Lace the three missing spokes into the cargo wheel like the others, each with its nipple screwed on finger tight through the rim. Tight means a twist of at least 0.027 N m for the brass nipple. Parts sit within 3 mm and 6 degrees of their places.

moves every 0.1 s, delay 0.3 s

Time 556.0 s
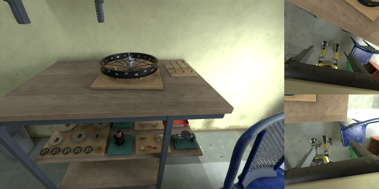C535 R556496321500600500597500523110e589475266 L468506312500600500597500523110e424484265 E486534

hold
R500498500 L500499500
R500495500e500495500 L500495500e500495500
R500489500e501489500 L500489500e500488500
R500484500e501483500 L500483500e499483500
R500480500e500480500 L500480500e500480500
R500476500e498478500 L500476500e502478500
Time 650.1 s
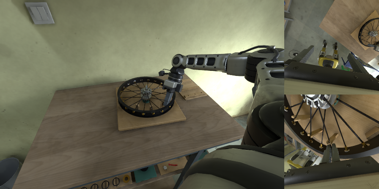C540 R531611361471587460554549568005e585540325 L435504290500600500578500562110e415482230 E461539

R502502501531506470500
R502501501535507467500
R502500502537508466500
R501499503537507467500e472504518
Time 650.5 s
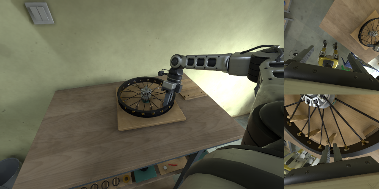C540 R532612361486596477563527573013e586539324 L435504290500600500578500562110e415482230 E461539

R500498502530506473500e466504520
R499498501519504484488e474503514
R500499501501501500500e498499501
R501501500483497515500e521493489
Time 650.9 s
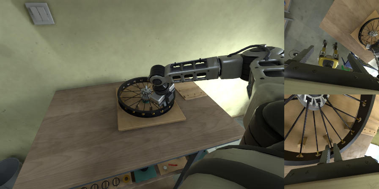C540 R532612362534590527566457562012e582540327 L435504290500600500578500562110e415483230 E461539

R500503498469494527500
R499502497463493533500
R499502497462492535500e515506488
R499501498463492535500e501514497
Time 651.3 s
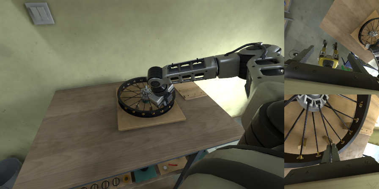C540 R532611362528594521568465565004e580538328 L435504290500600500578500562110e415482230 E461539

R499500498469494530500
R499500499476496523514
R500500500492499507508
R500501500510502491500
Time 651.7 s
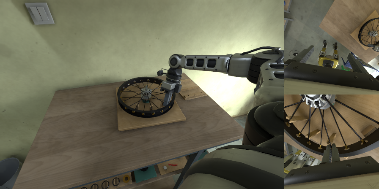C540 R531611362478592469559538571004e587541324 L435504290500600500578500562110e415483230 E461539

R502501500524504477500
R502501501532506470500
R502501502536507466500
R502500502538508464500e485502511
